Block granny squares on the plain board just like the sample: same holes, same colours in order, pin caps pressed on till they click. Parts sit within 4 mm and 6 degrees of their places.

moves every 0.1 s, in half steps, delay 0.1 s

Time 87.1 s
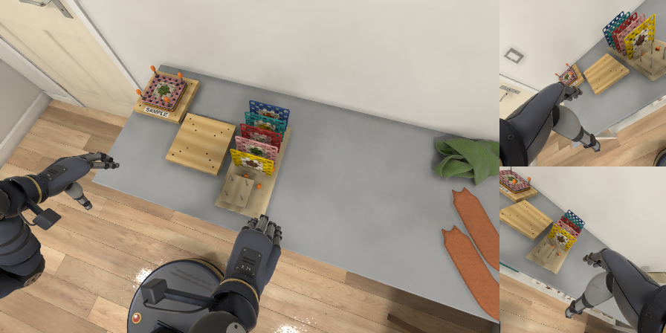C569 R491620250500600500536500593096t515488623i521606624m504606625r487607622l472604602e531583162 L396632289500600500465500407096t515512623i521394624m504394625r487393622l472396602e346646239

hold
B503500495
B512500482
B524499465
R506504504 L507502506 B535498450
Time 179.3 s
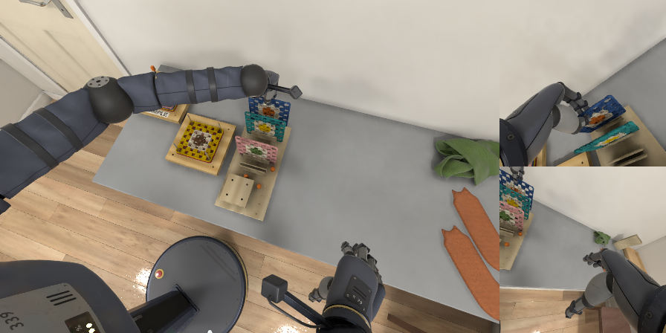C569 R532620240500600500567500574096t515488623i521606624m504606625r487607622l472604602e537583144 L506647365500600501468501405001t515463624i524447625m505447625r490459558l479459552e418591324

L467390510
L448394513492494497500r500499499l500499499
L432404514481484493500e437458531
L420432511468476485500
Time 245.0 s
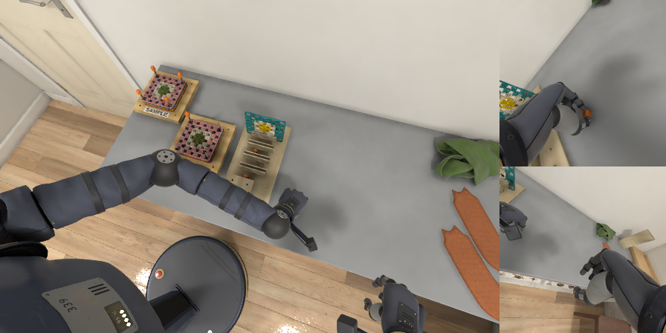C569 R561647226500600500558500582015t515526624i515568626m506543574r490540566l478539559e529591128 L526693283500600500437500422002t515466624i516441625m507456567r491460560l479461554e438629298

Lt500503500i500497500
Lt500503500
hold
Li499498500m500500502r500500502l500500502
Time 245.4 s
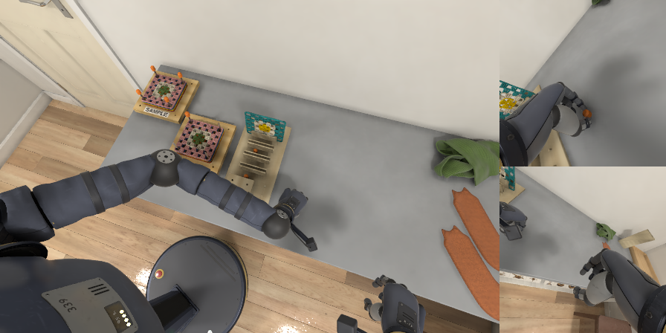C569 R561647226500600500558500582015t515526624i515568626m506543574r490540566l478539559e529591128 L526693283500600500437500422007t515469624i516438625m507456569r491460562l479461556e438629298

Lt500501500l500500503
L499500498m500501503
L500500497m499500502r499500502
Lm499500502l500500501
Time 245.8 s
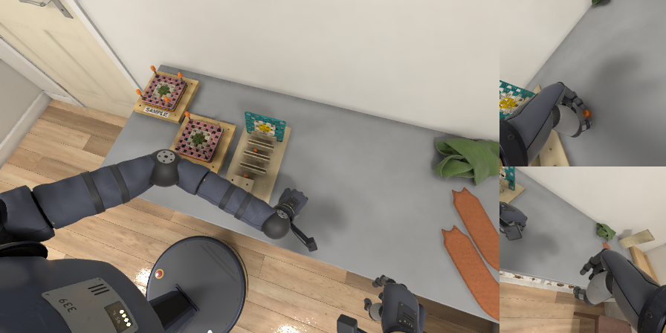C569 R561647226500600500558500582015t515526624i515568626m506543574r490540566l478539559e529591128 L526693283500600500437500422009t515470624i515436625m507456571r491460564l479461558e438629298

Lm500500502r500500502l500500501
L500500500
Lm500500501
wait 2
L502500499
hold
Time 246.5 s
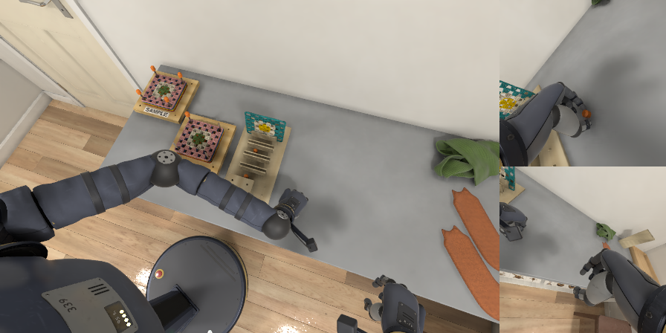C569 R561647226500600500558500582015t515526624i515568626m506543574r490540566l478539559e529591128 L526693282500600500437500422009t515470624i515436625m506457574r491460566l479461559e439629298

Li499499500
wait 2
Lt500496500i501505500
hold
Li501506500
Lt500496500i500506500
